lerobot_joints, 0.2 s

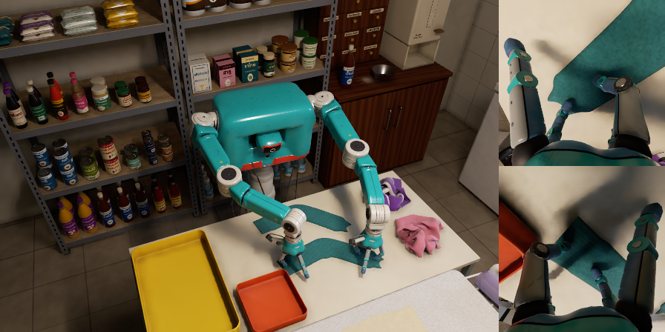R joints 83 12 -68 39 78 -83 -63, 595 -63 19, 3 1 -100, -26 97 0, 46, tips 0 -30 123, 93 0 111, 0 29 123, -93 0 111. L joints 83 21 -74 22 -89 77 -112, 656 217 18, 7 -6 -100, -61 -79 0, 45, tips 0 30 123, 92 0 112, 0 -29 123, -92 0 112. Torso joints 405. Base. Camera 1488 -461 1307, -74 20 -64, 28 96 -2
{"right_j1.pos": 82.8, "right_j2.pos": 12.0, "right_j3.pos": -68.2, "right_j4.pos": 38.7, "right_j5.pos": 78.4, "right_j6.pos": -83.4, "right_j7.pos": -63.3, "right_grip.pos": 36, "right_thumb_x.pos": 0.0, "right_thumb_y.pos": -29.7, "right_thumb_z.pos": 123.1, "right_index_x.pos": 93.2, "right_index_y.pos": 0.0, "right_index_z.pos": 111.3, "right_middle_x.pos": 0.0, "right_middle_y.pos": 29.2, "right_middle_z.pos": 123.0, "right_ring_x.pos": -93.2, "right_ring_y.pos": 0.0, "right_ring_z.pos": 111.2, "left_j1.pos": 82.7, "left_j2.pos": 21.1, "left_j3.pos": -74.5, "left_j4.pos": 21.8, "left_j5.pos": -88.7, "left_j6.pos": 77.2, "left_j7.pos": -112.1, "left_grip.pos": 36, "left_thumb_x.pos": 0.0, "left_thumb_y.pos": 29.7, "left_thumb_z.pos": 123.4, "left_index_x.pos": 91.7, "left_index_y.pos": 0.0, "left_index_z.pos": 112.5, "left_middle_x.pos": 0.0, "left_middle_y.pos": -29.1, "left_middle_z.pos": 123.1, "left_ring_x.pos": -91.9, "left_ring_y.pos": 0.0, "left_ring_z.pos": 112.3, "t1.pos": 404.6, "forward.pos": 0.0, "left.pos": 0.0, "turn_left.pos": 0.0}

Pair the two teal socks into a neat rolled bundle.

{"right_j1.pos": 82.7, "right_j2.pos": 12.0, "right_j3.pos": -68.3, "right_j4.pos": 38.7, "right_j5.pos": 78.3, "right_j6.pos": -83.3, "right_j7.pos": -63.3, "right_grip.pos": 36, "right_thumb_x.pos": 0.0, "right_thumb_y.pos": -29.8, "right_thumb_z.pos": 123.1, "right_index_x.pos": 96.5, "right_index_y.pos": 0.0, "right_index_z.pos": 108.1, "right_middle_x.pos": 0.0, "right_middle_y.pos": 29.8, "right_middle_z.pos": 123.3, "right_ring_x.pos": -96.5, "right_ring_y.pos": 0.0, "right_ring_z.pos": 108.1, "left_j1.pos": 82.7, "left_j2.pos": 20.7, "left_j3.pos": -74.4, "left_j4.pos": 21.2, "left_j5.pos": -88.7, "left_j6.pos": 77.0, "left_j7.pos": -112.5, "left_grip.pos": 36, "left_thumb_x.pos": 0.0, "left_thumb_y.pos": 29.9, "left_thumb_z.pos": 123.4, "left_index_x.pos": 94.7, "left_index_y.pos": 0.0, "left_index_z.pos": 109.6, "left_middle_x.pos": 0.0, "left_middle_y.pos": -29.5, "left_middle_z.pos": 123.4, "left_ring_x.pos": -95.5, "left_ring_y.pos": 0.0, "left_ring_z.pos": 108.8, "t1.pos": 404.6, "forward.pos": 0.2, "left.pos": 0.0, "turn_left.pos": 0.0}
